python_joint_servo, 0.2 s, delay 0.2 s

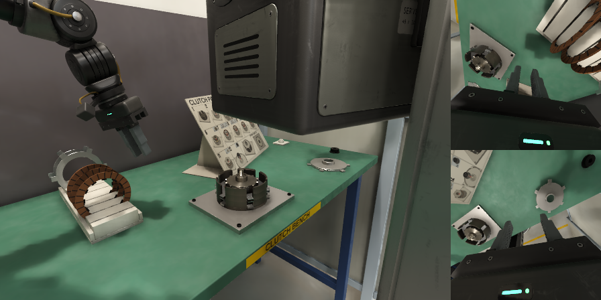R joints 117 41 -117 125 -72 12 -9, 442 -281 242, 0 0 -100, 0 -100 0, 58. L joints 97 54 -107 127 -61 3 110, 412 251 168, -1 -33 -95, 79 58 -21, 22. Torso joints 829. Base. Camera -177 302 328, 87 -40 -29, -43 -90 -4
right.servo_j([2.049, 0.717, -2.045, 2.178, -1.251, 0.207, -0.158])
right.gripper.move(0.058)
left.servo_j([1.692, 0.950, -1.862, 2.222, -1.062, 0.053, 1.920])
left.gripper.move(0.022)
torso.move(0.829)
base.move(0.000, 0.000, 0.000)

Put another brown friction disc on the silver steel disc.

right.servo_j([2.046, 0.717, -2.047, 2.177, -1.250, 0.203, -0.159])
left.servo_j([1.807, 0.945, -1.909, 2.227, -1.272, 0.070, 1.691])
left.gripper.move(0.023)
torso.move(0.831)
